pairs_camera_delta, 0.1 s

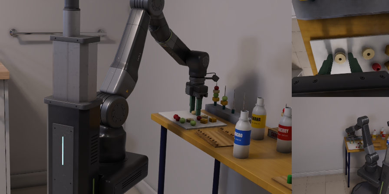R 212 63 2076, -4 97 22, 42 22 -88, 39. Base. Camera 1352, 4 -97 -22

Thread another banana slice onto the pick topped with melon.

position x=-1 y=+1 z=+0 grip=-6 | base forward=+0 left=+0 turn_left=+0.0
